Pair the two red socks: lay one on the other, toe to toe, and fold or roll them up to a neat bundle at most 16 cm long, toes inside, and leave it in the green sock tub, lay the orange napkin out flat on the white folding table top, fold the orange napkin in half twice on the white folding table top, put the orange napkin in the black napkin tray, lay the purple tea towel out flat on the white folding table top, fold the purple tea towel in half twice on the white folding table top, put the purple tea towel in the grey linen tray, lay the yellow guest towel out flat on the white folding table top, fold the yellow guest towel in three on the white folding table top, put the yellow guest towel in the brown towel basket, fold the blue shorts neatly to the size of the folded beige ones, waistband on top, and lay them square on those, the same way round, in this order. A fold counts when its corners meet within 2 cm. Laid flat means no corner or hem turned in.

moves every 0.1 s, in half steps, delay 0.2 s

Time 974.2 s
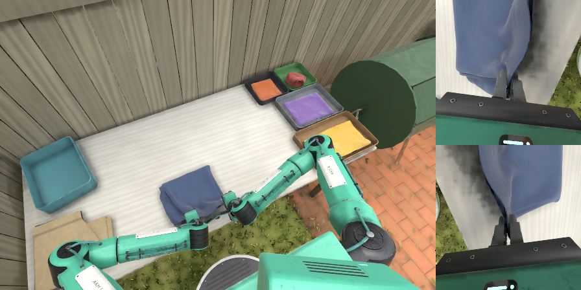C559 R507758329470584545463446575007e597692357 L474758313482584552537555425007e397690260

hold
R506516484508500504500 L506514486508500504500
R513534472514500506500 L513530474514500506500
R515538468514500506500 L515536472516500506500
R513532476514500506500 L512530478514500506500
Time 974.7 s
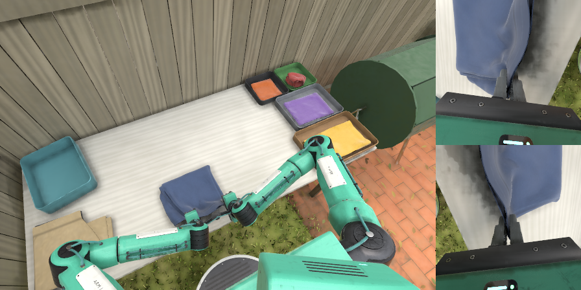C559 R507759328469582547463444574007e597694356 L474759312481582554536556426007e397692260

R508520484 L506518486508500504500
hold
hold
hold
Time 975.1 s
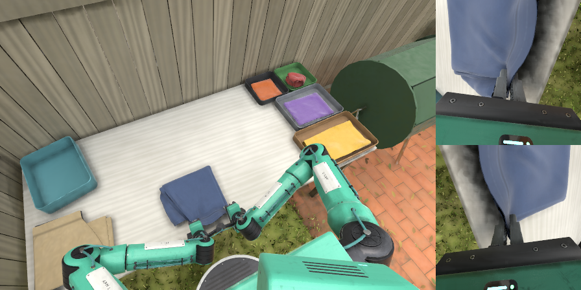C559 R510766323466577554466436569007e596702353 L476766308478576561534564431007e400699259

L502498498
Le500494506
R502500500
hold
hold
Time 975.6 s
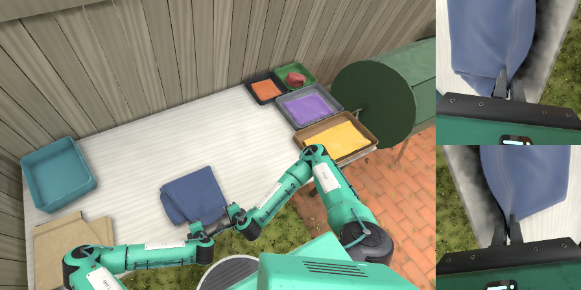C559 R510766323466577554466436569007e596702353 L476766307478576561534564431007e401699259

R500498498
hold
R500498500500500502508e494496504 L500498500500500500508
R498494502502500502500e496494504 L498494504502500500500
R498488506504500502511e496494502 L496490506504500502513
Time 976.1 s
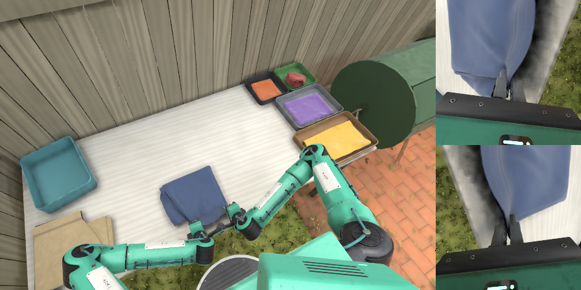C559 R510766323465577554466436569008e596702353 L476766308478576561534564431007e401699260

R498486506506500502500 L496488506506500504500
R500488502508500504503 L500488502508500504503
R504486492508500504500 L504484492508500502500
R510484482506500502503 L508482480504500502503
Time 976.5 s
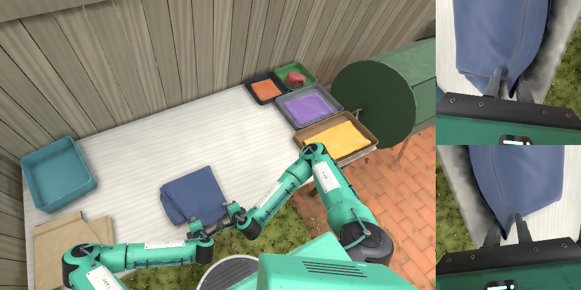C559 R509764325464574556467433567029e596701354 L475764309477574563533567433029e400699260

R513478476502500500500 L511478474
R515470474496500498506 L513472472496500500506
R513458476488500494500 L513460474490500496500e494480506
R508452478484500492500 L510452478484500492500
